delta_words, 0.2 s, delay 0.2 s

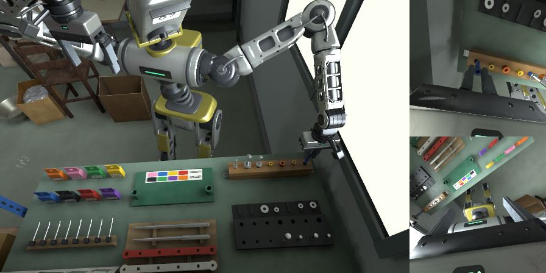R -298 337 485, 0 100 0, -94 0 33, 110. L 345 749 444, 0 100 -1, -100 0 -4, 17. Base. Camera 881, -5 81 59, 100 6 0

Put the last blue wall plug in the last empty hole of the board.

R right 0 L right 1 down 2 away 6 tipaway 0 close 17 B500500500
